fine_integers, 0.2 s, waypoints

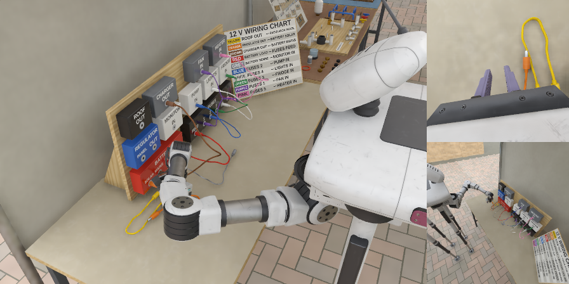R 706 40 58, 3 41 -91, 100 -8 0, 28. Base. Camera 116 751 1051, 39 -69 -61, -88 -46 -4
70609,4042,5786,-20742,-19060,-4481,2782,0,0,0

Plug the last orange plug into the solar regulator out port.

70553,4121,5799,-20638,-18994,-4618,2782,-5,2,0
